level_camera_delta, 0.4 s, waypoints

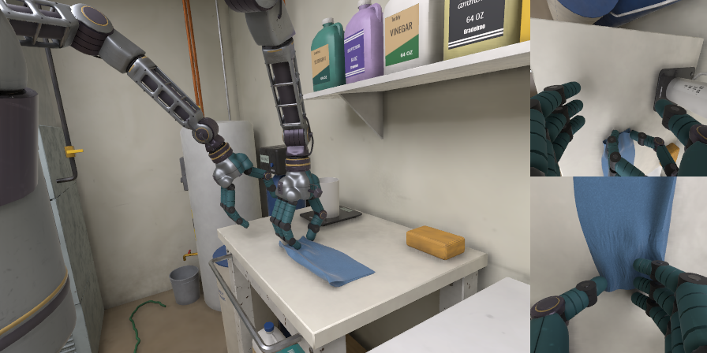R 89 396 931, -3 100 -2, -91 -3 -42, 49, tips 0 -37 230, 37 39 234, 0 41 233, -37 38 234. L -62 314 1073, 42 88 19, 80 -47 38, 139, tips 0 86 232, 37 -82 235, 0 -82 235, -37 -82 235. Camera 424, -2 18 98, 100 9 0

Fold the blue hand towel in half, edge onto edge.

R500501499501500498503t500496502i500499501m500500501r500501501 L500500500500500500501t500499500i500500500m500500500r500500500
